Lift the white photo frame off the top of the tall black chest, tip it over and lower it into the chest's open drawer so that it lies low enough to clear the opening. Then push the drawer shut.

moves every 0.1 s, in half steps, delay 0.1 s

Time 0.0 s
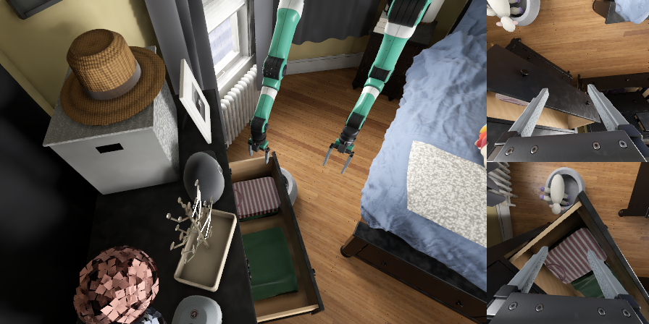C556 R502771435500600500584500446080e520667474 L591770416474588460584500446080e635683484

hold
R495502496497496505500 L499490511497504501500
R484506491493492515500 L496476529493510506500
R470510488488482530500 L493456554490520508500
R457514489483472543500 L490436575485528513500
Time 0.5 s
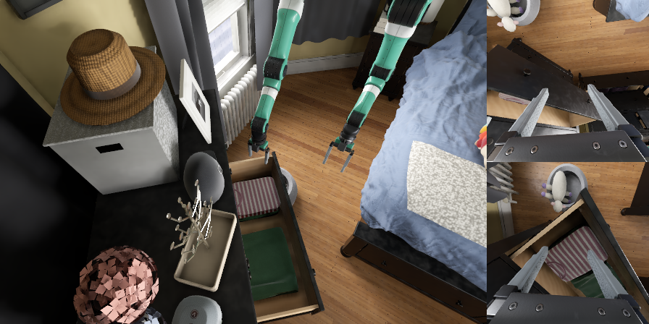C556 R501771434496600498585503448080e521668475 L591768418472587459583500444080e637682485

R446508493479464554500 L490422588482534516500
R440498501479458559500 L492412593480538519500
R440484510482454562500 L497406593480540519500
R442470515484454563500 L500404590482540520500e598430541
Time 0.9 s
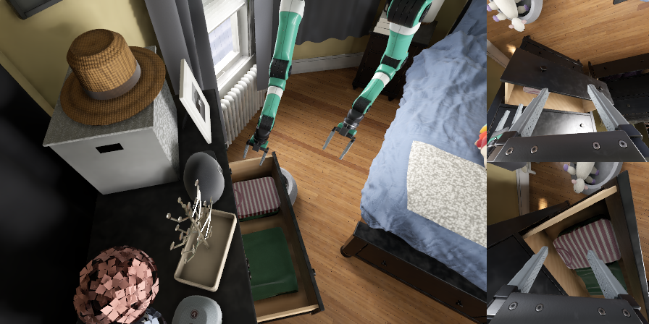C556 R492773433470594485590523464080e527676486 L590756431458580457571500430080e650676495

R446456521487452562500 L503406585484538519500e618430497
R449440525487452562500 L507410576486538520500e620430469
R453424529489450563500 L506422562490534517500
R460408530490450566500 L507438547491528514500
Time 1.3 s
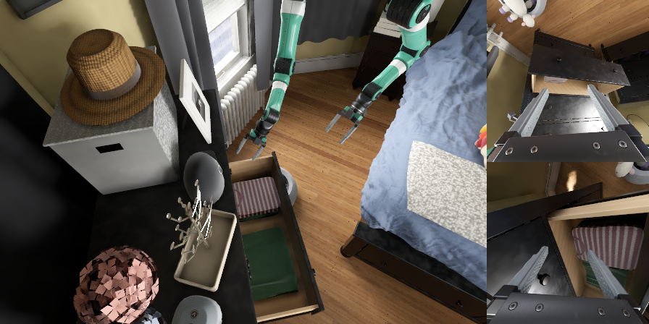C556 R484766436447579468585551485080e534683502 L591741445442571461555500417080e667665498

R468392531491452566500 L504458530495518511500
R475376530492452569500 L503478517
R482362529493454567500 L501490507
R487350527493456567500
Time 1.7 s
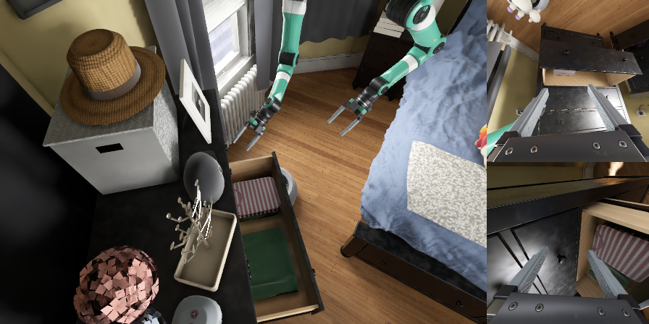C556 R479749441435555448564577502080e540686520 L592735450434567466546500411080e677658493

R494342523494460566500
R500338520494462566500
R504336515495466564500
R508334512496468562500
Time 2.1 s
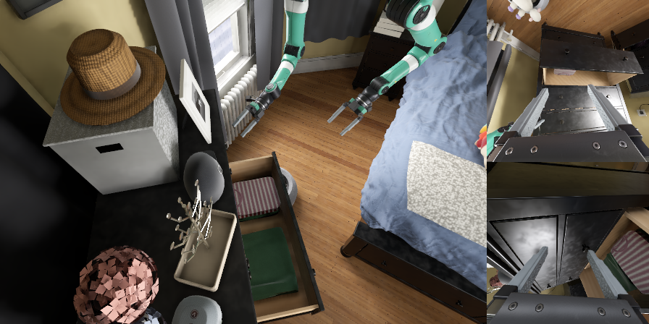C556 R478725445433530432532594511080e548684534 L591735450434567466546500411080e677658493

R508334510496470562500
R508332506496470562500
R507332503497472565500
R506332501496472566500
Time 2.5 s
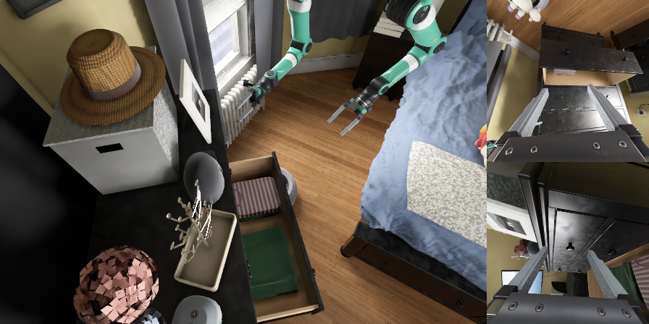C556 R480700446440508421498599511080e557682539 L592735450434567466546500411080e677658493

R503338499499470570500
R501350498501470573500
R494370499505470575500
R487394500510470575500
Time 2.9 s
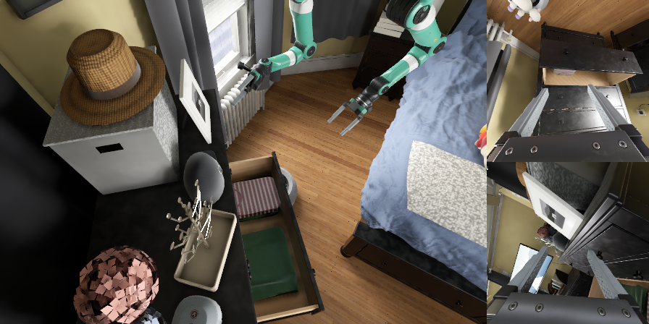C556 R480675446454488412460591508080e561682534 L592735450434567466546500411080e677658493

R475420502512470574500
R461444504517468574500
R441468508520468571500
R422486512525468569500
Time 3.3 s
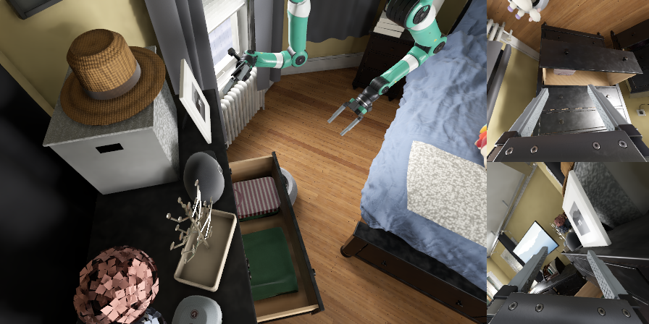C556 R476662446477480405426567504080e550685523 L592735450434567466546500411080e677658493

R401500514527468565500
R386506513529468562500
R388506510525470551500
R403502506521476541500
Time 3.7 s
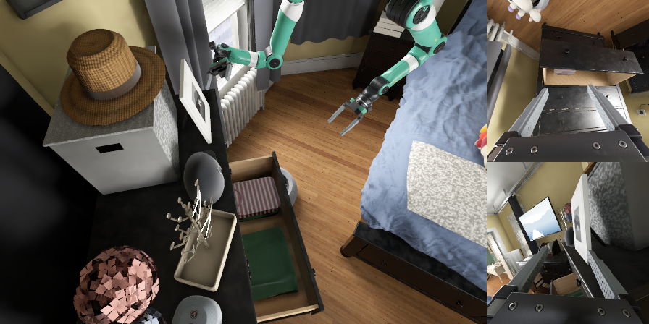C556 R460662448500490401407536496080e522683518 L592735450434567466546500411080e677658493

R428500502516482527500
R452500500512488517500
R472500498
R486500498
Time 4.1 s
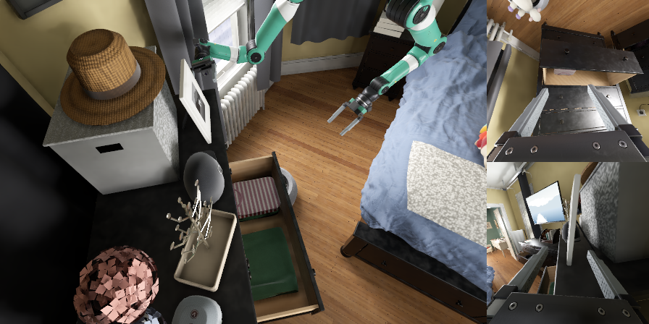C556 R449662449512499401403522488080e501675517 L591735450434567466546500411080e677658493

hold
hold
hold
R501500478499500502492
R503500455499500502481
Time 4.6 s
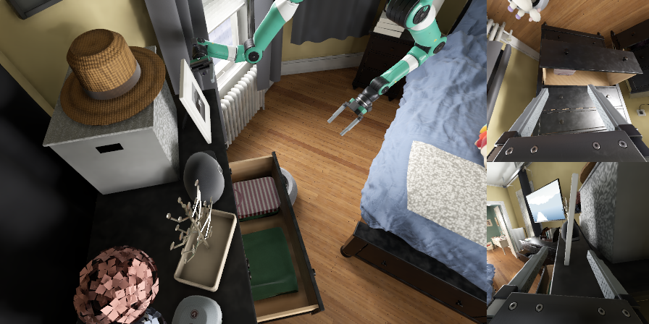C556 R448662448512500401403521488080e498673517 L592735450434567466546500411080e677658493

R506500430
R507500417500500500471
R509500409
R508502407502500501491
